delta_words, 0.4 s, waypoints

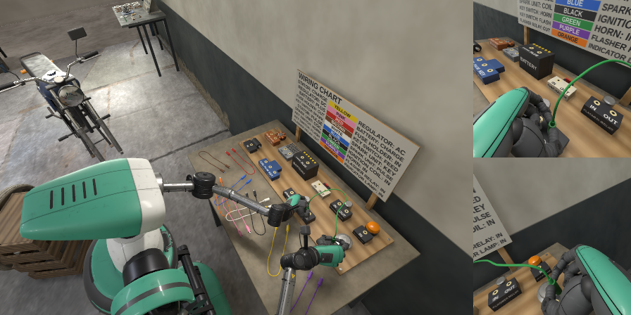R 279 855 395, 38 56 73, 91 -9 -40, 1, tips 18 35 106, 19 55 107, 6 45 63, -10 43 56, -22 42 51. L 228 912 550, 69 72 -5, -6 0 -100, 1, tips 18 -34 106, 19 -56 108, 7 -45 63, -10 -42 56, -22 -41 51. Base. Camera 984, -6 72 69, 100 8 0

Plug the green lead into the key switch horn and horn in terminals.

R right 21 down 51 away 13 tipaway 1 tipleft 2t502517492i504482486m500500500r500499500l500500500 L right 0 close 1t502481488i504517489m500501501r500500500l501500501
